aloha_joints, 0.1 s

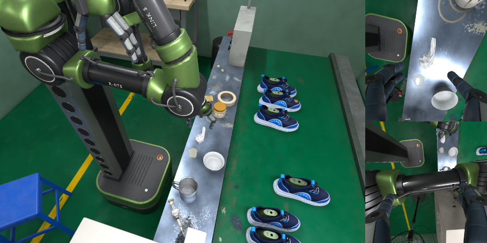R joints -1 77 130 -1 113 0, 262 -217 1399, 0 0 -100, 100 0 0, 126, tips 0 -75 146, 12 74 147, -12 74 147. L joints -30 -1 116 -22 -82 -146, 459 48 858, -1 -1 -100, 99 12 -1, 87, tips 0 52 146, 12 -52 147, -12 -52 147. Torso joints 606. Camera 573 -612 1680, -19 61 -77, 96 29 -1
[-0.524, -0.020, 2.030, -0.389, -1.433, -2.556, 0.69, 0.000, 0.052, 0.146, 0.012, -0.052, 0.147, -0.012, -0.052, 0.147, -0.016, 1.348, 2.274, -0.012, 1.964, 0.008, 1.00, 0.000, -0.075, 0.146, 0.012, 0.074, 0.147, -0.012, 0.074, 0.147, 0.606]

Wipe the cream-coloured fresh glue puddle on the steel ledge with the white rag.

[-0.526, -0.022, 2.017, -0.348, -1.382, -2.632, 0.67, 0.000, 0.051, 0.145, 0.012, -0.051, 0.147, -0.012, -0.051, 0.147, -0.016, 1.348, 2.274, -0.012, 1.964, 0.008, 1.00, 0.000, -0.075, 0.146, 0.012, 0.074, 0.147, -0.012, 0.074, 0.147, 0.606]
